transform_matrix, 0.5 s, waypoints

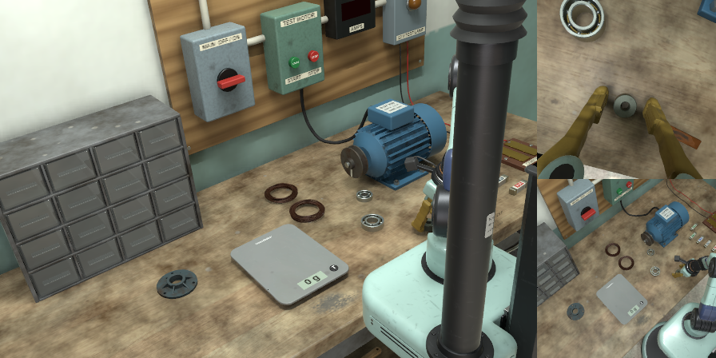R 290 -186 25, 35 4 -93, 10 -99 -1, 50. Camera -406 611 758, 75 -43 -50, -55 -83 -11
matrix: 0.930 0.101 0.354 0.290 0.092 -0.995 0.042 -0.186 0.357 -0.007 -0.934 0.025; gripper: 0.050

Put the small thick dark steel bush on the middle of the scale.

matrix: 0.929 0.102 0.357 0.290 0.094 -0.995 0.040 -0.185 0.359 -0.004 -0.933 0.022; gripper: 0.010
